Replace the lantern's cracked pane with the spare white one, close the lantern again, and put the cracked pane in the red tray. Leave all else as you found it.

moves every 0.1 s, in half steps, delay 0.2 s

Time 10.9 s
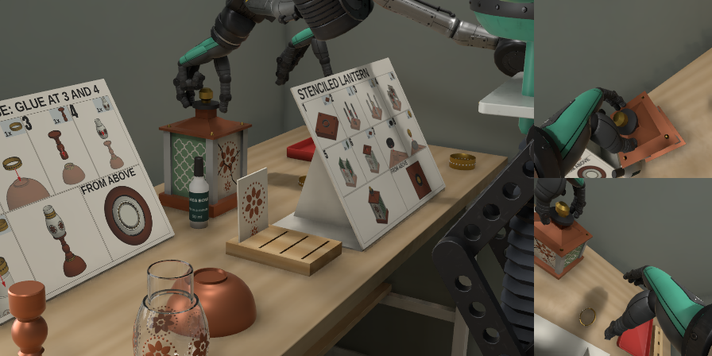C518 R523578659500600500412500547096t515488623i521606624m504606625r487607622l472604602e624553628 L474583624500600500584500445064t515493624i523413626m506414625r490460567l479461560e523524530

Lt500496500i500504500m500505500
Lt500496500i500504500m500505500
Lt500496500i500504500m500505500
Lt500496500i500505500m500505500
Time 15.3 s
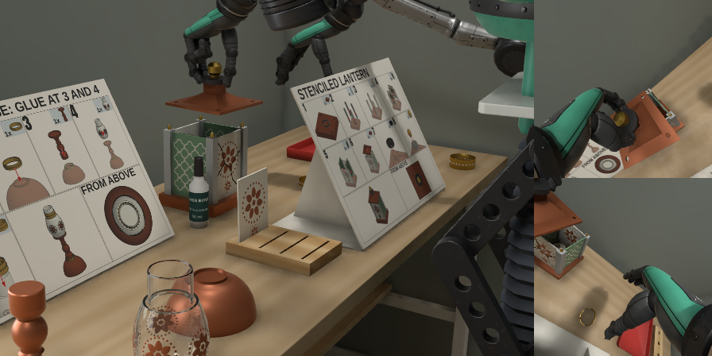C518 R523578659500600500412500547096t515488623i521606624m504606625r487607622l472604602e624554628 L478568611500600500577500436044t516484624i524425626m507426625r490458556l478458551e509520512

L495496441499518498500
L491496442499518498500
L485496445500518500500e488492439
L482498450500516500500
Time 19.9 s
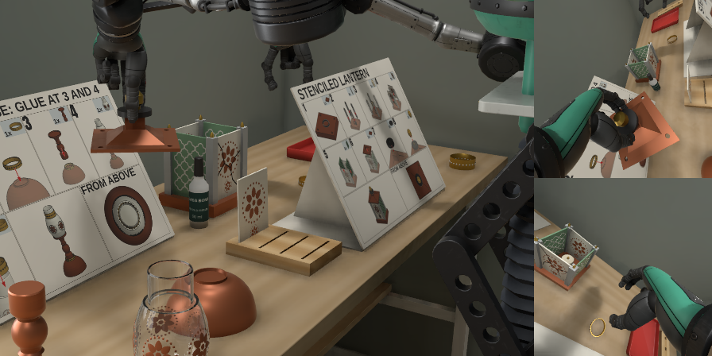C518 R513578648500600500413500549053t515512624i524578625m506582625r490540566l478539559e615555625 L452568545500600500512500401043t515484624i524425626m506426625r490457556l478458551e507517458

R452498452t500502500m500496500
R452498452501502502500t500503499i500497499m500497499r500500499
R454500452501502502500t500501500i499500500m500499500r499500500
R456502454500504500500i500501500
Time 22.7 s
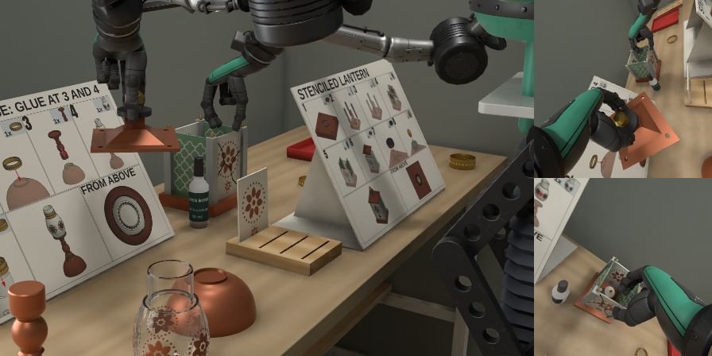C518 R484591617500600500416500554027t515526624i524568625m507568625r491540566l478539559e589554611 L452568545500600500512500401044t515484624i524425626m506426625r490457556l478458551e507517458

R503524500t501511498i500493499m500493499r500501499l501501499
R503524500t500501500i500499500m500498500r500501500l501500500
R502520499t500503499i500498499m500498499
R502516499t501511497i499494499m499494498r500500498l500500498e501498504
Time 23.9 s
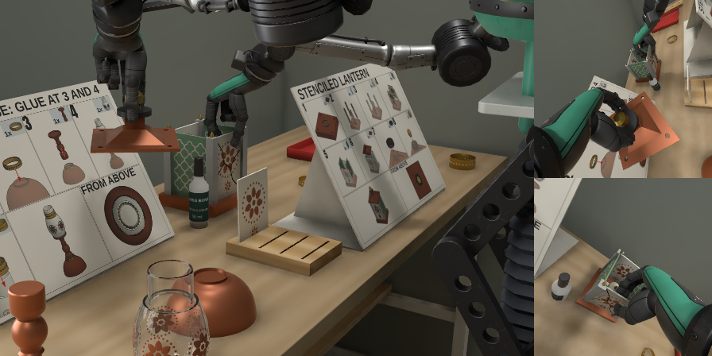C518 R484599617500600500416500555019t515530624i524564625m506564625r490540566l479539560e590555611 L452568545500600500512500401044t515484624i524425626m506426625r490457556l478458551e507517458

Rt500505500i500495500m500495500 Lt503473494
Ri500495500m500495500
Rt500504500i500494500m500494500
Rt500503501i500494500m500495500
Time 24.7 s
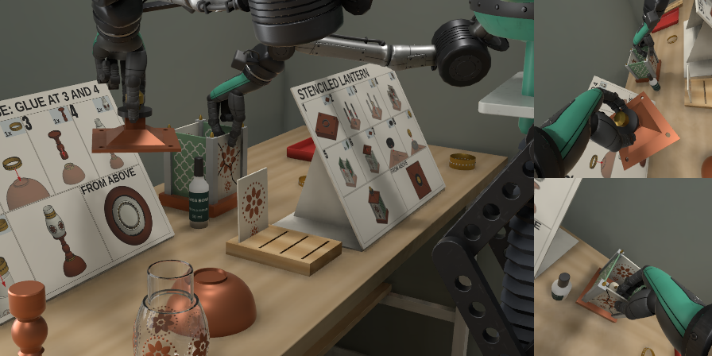C518 R484599617500600500416500555002t515536625i524553626m506554626r490540566l479539560e590555611 L452568545500600500512500401044t516484624i524425626m506426625r490457556l478458551e507517458

Rt501513495i498494497m500495496r500500498l500500498
Rt502520492i497491496m499492495r500500497l501500497
Rt502521491i497490495m499491494r500500497
Ri497489496m499490495r500500497l501501497
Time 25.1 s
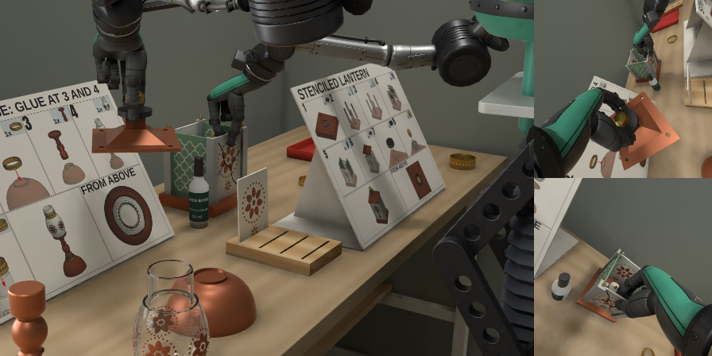C518 R484599617500600500416500555000t515539625i524552626m506552625r490540564l479539558e590555611 L452568545500600500512500401044t516484624i524425626m506426625r490457556l478458551e507517458

Rr500500497
Rr500500497l500500498 Lt500473494i498513497
Rr500500497l500500498
hold
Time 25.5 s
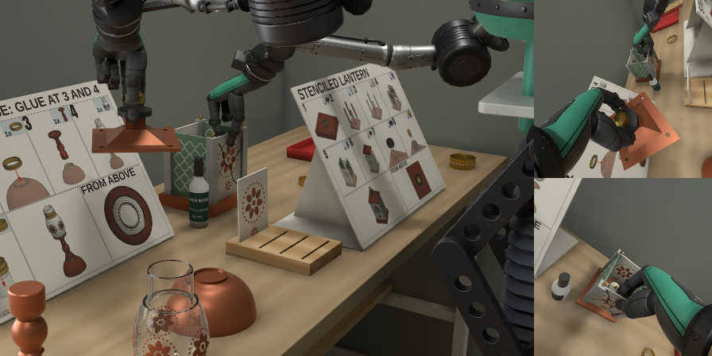C518 R484599617500600500416500555000t515539624i524551626m507552625r490540561l479540555e590555611 L452568545500600500512500401044t516484624i524425626m506426625r490457556l478458551e507517458

R500496500r500501497l500501498
R500494500
R502490499
R502488499r500501499l500501498
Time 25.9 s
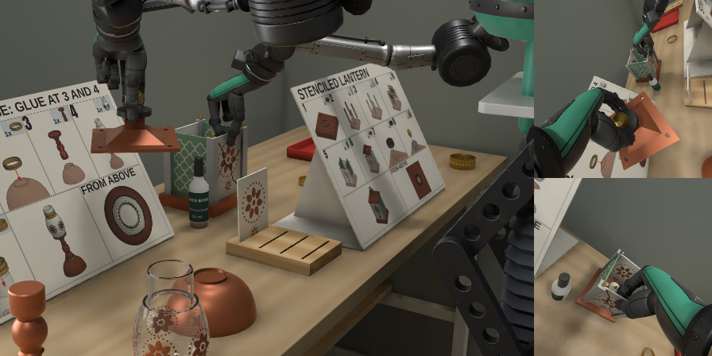C518 R484598617500600500416500555000t515539624i524551626m507552625r490541558l479541553e590555611 L452568545500600500512500401044t515484624i523425625m506426625r490457556l478458551e507517458

R503486500e501494510
R500484500
R500484500t503521492r499501499
R500486500
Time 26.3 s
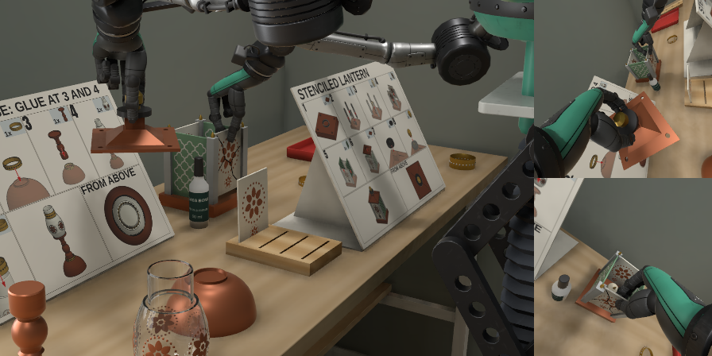C518 R484596617500600500416500555000t515539624i524551626m507552625r490542557l478542551e590554612 L452568545500600500512500401044t515484624i523425625m506426625r490457556l478458551e507517458

R501490502
R500492500
hold
hold
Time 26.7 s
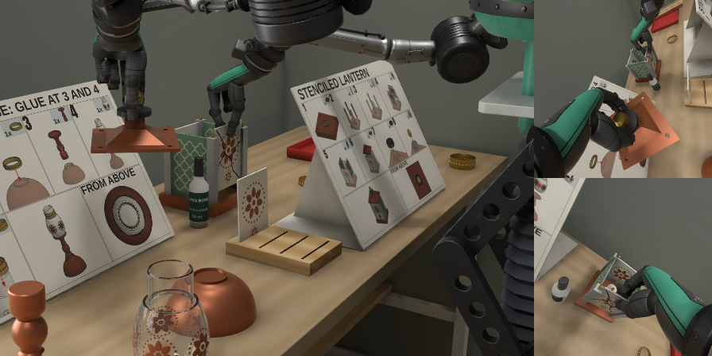C518 R484594617500600500416500555000t515539625i524551626m507552625r490542556l478542551e590554612 L452568545500600500512500401044t515484624i523425625m506426625r490457556l478458551e507517458

hold
R501494502500502500500
R501490502
R500488500500502500500
R500488500
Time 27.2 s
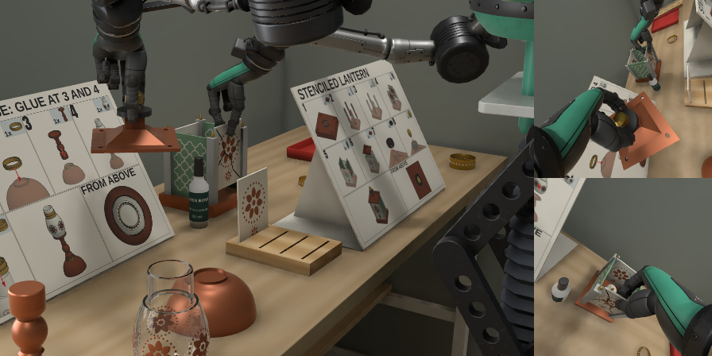C518 R484593617500600500417500555000t515539625i524551626m507552625r490542556l478542551e590553613 L452568545500600500512500401044t515484624i523425625m506426625r490457556l478458551e507517458

R500484500
R502480499
R502478499
R501476502
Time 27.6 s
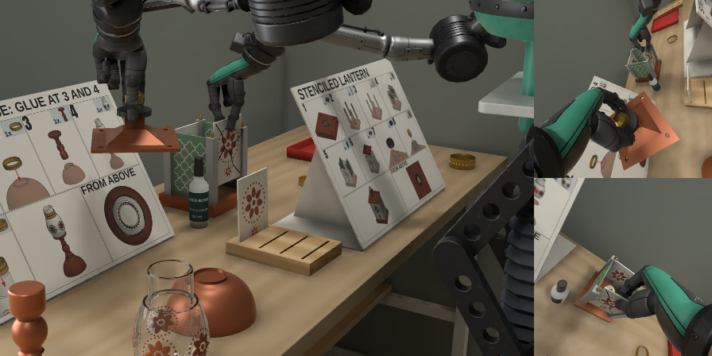C518 R484591617500600500417500556000t515539625i524551626m507552625r490542556l478542551e589553613 L452568545500600500512500401044t515484624i523425625m506426625r490457556l478458551e507517458

R501476502
R500476500
R500476500
R500476500
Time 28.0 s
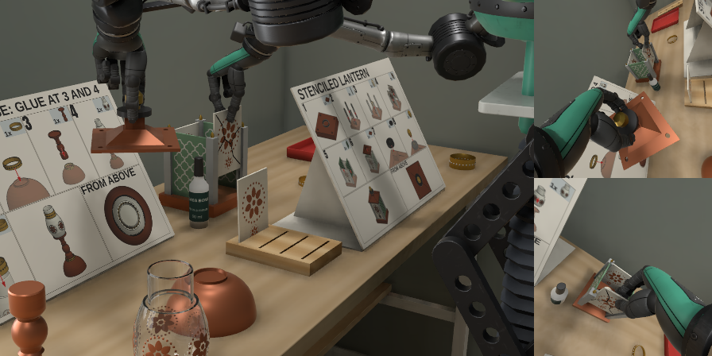C518 R484586618500600500417500556000t515539625i524551626m507552625r490542556l478542551e589552613 L452568545500600500512500401044t515484624i523425625m506426625r490457556l478458551e507517458

R502476499
R502478499
R500482500
R500488500
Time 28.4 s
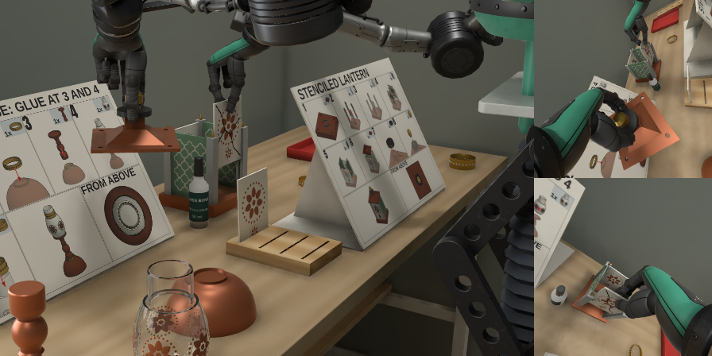C518 R484582617500600500417500556000t515539625i524551626m507552625r490542556l478542551e588551614 L452568545500600500512500401044t515484624i523425625m506426625r490457556l478458551e507517458

hold
hold
R501498502 Li499512498m501514495
hold
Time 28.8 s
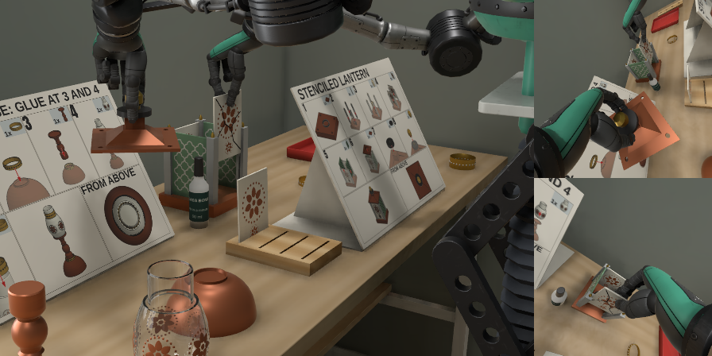C518 R484579617500600500417500556000t515539625i524551626m507552625r490542556l478542551e587551614 L452568545500600500512500401044t515484624i523425625m506426625r490457556l478458551e507517458

hold
hold
R502494499
R502488499
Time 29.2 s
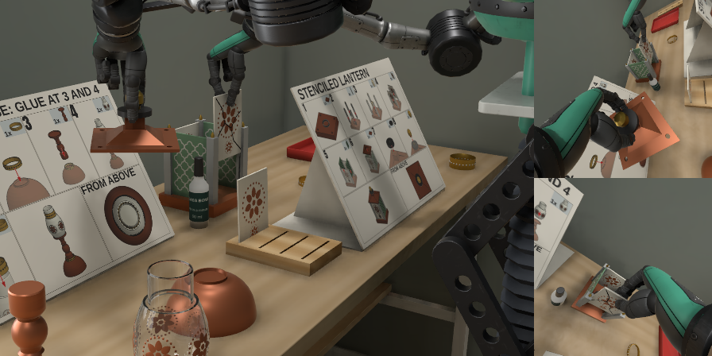C518 R484579618500600500417500556000t515539625i524551626m507552625r490542556l478542551e587551614 L452568545500600500512500401044t515484624i524425625m507426625r490457556l478458551e507517458

R500482500
R500476500
R499472498
R499470498
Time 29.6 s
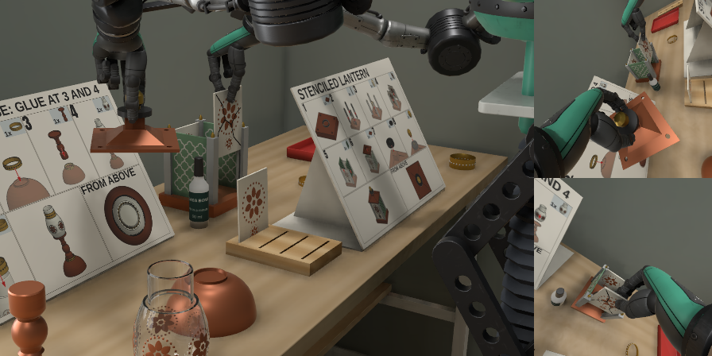C518 R484577618500600500417500556000t515539625i524551626m507552625r490542556l478542551e587550614 L452568545500600500512500401044t515484624i524425625m507426625r490457556l478458551e507517458

R500470500
R502470499
R502470499
R502470499
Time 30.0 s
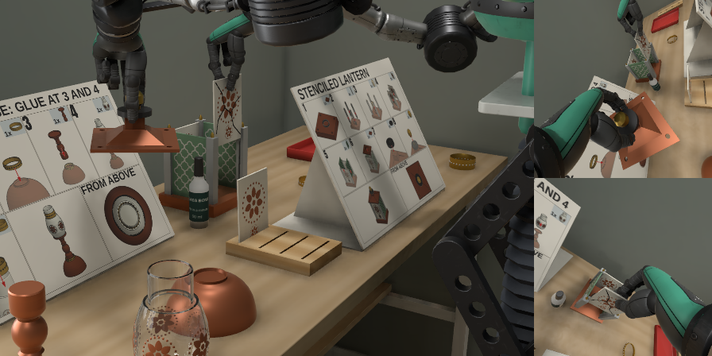C518 R484571617500600500417500556000t515539625i524551626m507552625r490542556l478542551e585549615 L452568545500600500512500401044t515484624i524425625m507426625r490457556l478458551e507517458

R500468500
R500470500
R500470500
R500474500
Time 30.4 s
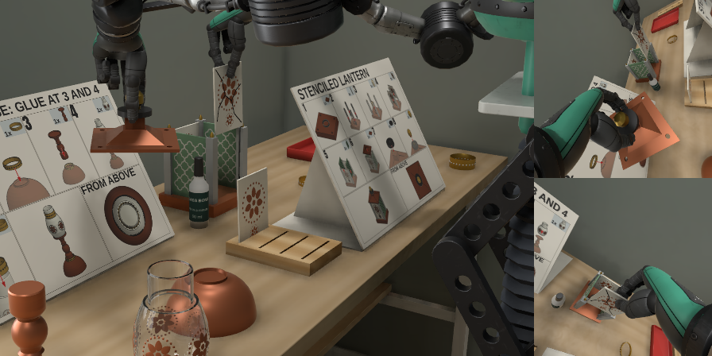C518 R484564617500600500417500556000t515539625i524551626m507552625r490542556l478542551e583547615 L452568545500600500512500401044t515484624i524425625m507426625r490457556l478458551e507517458

R500478500
R500486500
R500492500
hold
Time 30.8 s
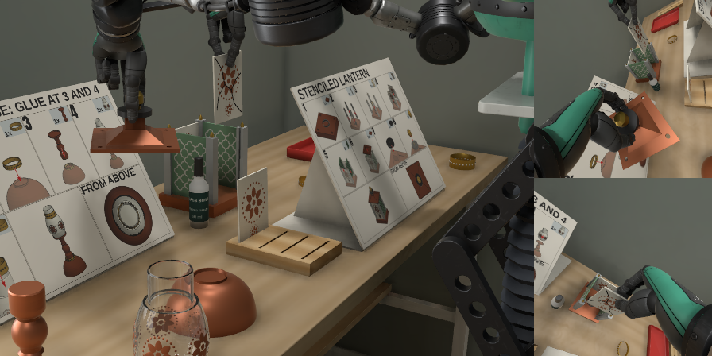C518 R484560617500600500417500556000t515539625i524551626m507552625r490542556l478542551e582546616 L452568545500600500512500401044t515484624i524425625m507426625r490457556l478458551e507517458

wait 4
Rt504521491r500501500 Lt502472494
hold
R501498502
R508498509
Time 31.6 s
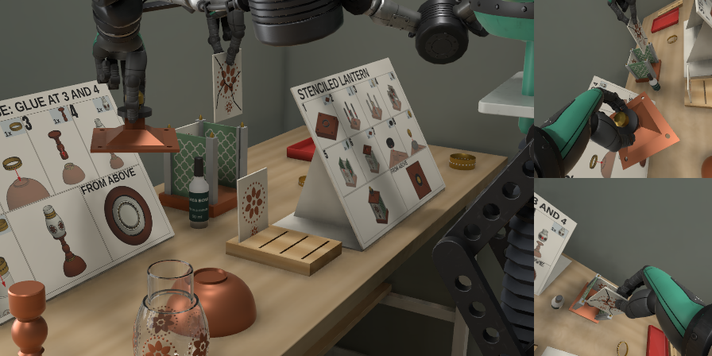C518 R484560617500600500417500556000t516539624i524551626m507552625r490543556l478542551e582545616 L452568545500600500512500401044t515484624i524425625m507426625r490457556l478458551e507517458

R515498521
R525500539
R532500554501500502500
R540500566501498502500
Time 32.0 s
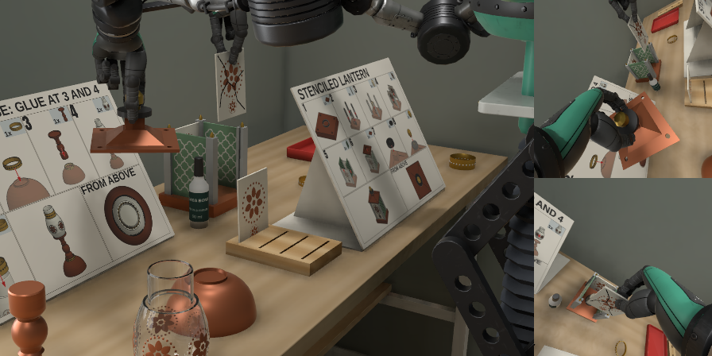C518 R486560620500600500417500556000t516539624i524551626m507552625r490543556l478542551e583546617 L451568545500600500512500401044t515484624i524425625m507426625r490457556l478458551e507517458

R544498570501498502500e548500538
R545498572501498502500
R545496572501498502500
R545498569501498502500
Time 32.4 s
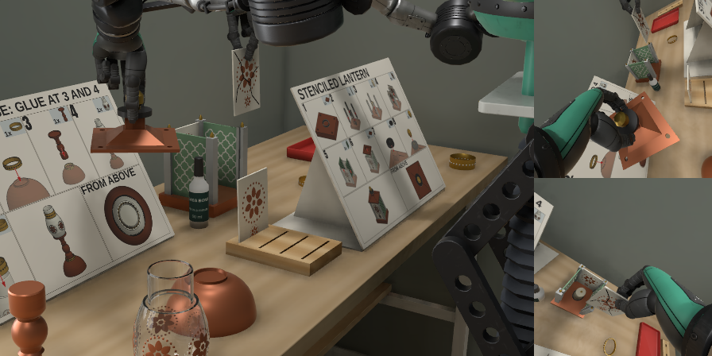C518 R493560634499600501417499555000t516539624i524551626m507552625r490543556l478542551e591547623 L452568545500600500512500401044t515484624i524425625m507426625r490457556l478458551e507517458

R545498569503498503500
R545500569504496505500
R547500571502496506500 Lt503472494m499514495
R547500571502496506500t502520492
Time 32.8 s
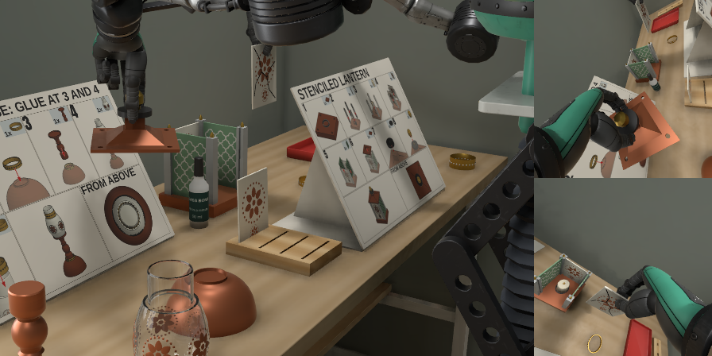C518 R502559648497600502416496554000t516539624i524551626m507552625r490543556l478542551e601547629 L452568545500600500512500401044t515484624i524425625m507426625r490457556l478458551e507517458

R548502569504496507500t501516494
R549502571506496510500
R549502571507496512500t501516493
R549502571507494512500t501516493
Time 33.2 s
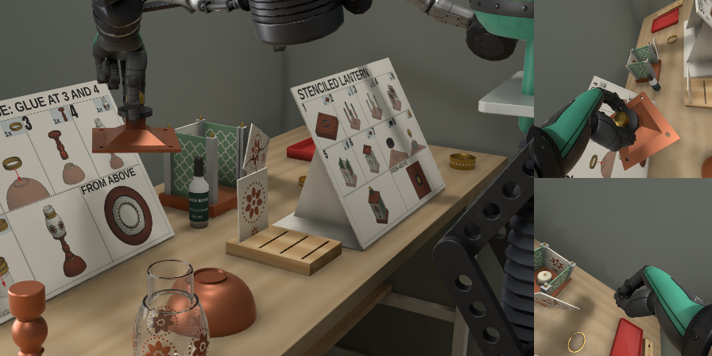C518 R511560662492600504414491551000t516544623i524550626m506548623r490543556l478542551e612546634 L452568545500600500512500401044t517484625i523425626m506427625r490457556l478458551e507517458

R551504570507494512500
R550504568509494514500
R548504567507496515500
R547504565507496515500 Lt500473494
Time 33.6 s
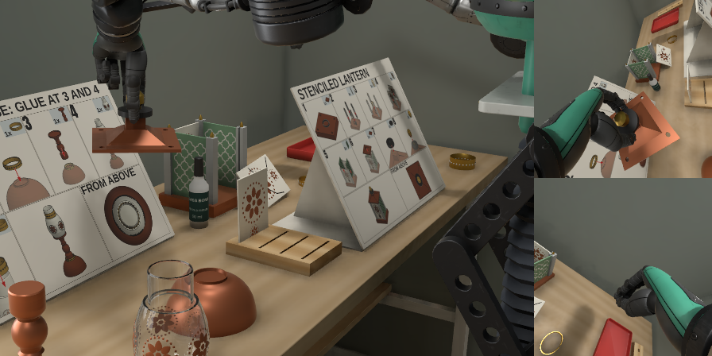C518 R521560677483598509414481547000t516544623i524550626m506548623r490543556l478542551e624545636 L452568545500600500512500401044t517484625i523425626m506427624r490457556l478458551e507517458

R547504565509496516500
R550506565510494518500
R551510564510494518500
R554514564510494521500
